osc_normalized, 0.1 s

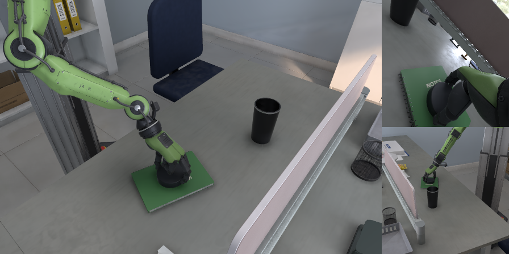R 341 -479 35, -8 -12 -99, 83 -56 0, 75, tips 15 1 125, 24 91 125, 6 91 125, -10 43 55. Camera 358 -1019 674, 6 75 -65, 100 -8 -1

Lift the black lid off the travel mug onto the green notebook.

[-0.001, -0.001, -0.003, 0.000, 0.000, 0.000, -0.26, 0.000, 0.000, 0.000, 0.000, 0.000, 0.000, 0.000, 0.000, 0.000, 0.000, 0.000, 0.000]
